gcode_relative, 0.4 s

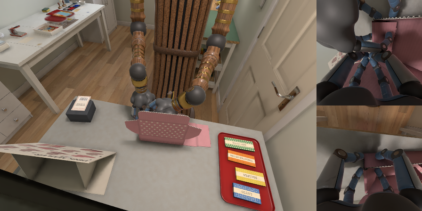R 528 -86 44, 13 14 -98, 61 77 19, 54, tips 0 -36 177, 38 0 177, 0 38 177, -40 0 177. L 611 -60 123, 12 -73 -67, -72 41 -57, 6, tips 0 12 178, 13 -1 179, 0 -14 180, -15 0 180. Base. Camera 1044 72 751, -65 -11 -75, -21 98 3

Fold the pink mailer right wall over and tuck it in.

T1 G91 G1 X0.0 Y0.0 Z0.0 A0.0 B0.0 C0.0 S53.1
T1 M100 (thumb) 0.0 1.1 -0.1
T2 G91 G1 X3.1 Y-15.2 Z-2.9 A-1.6 B0.5 C-0.3 S0.0
T2 M100 (thumb) 0.0 -5.4 -0.8
T2 M100 (index) -6.4 0.5 0.2
T2 M100 (middle) -0.1 5.2 -0.5
T2 M100 (ring) 5.2 -0.5 -0.5
